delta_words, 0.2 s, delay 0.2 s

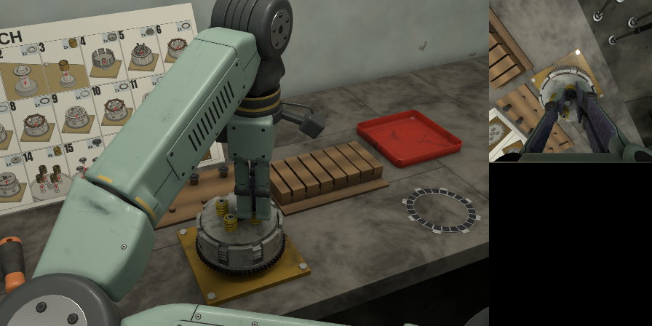R 4 427 525, 0 100 0, -16 0 -99, 17. Base. Camera 538, -1 57 82, 100 3 0

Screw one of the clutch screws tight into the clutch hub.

R open 15 B500500500
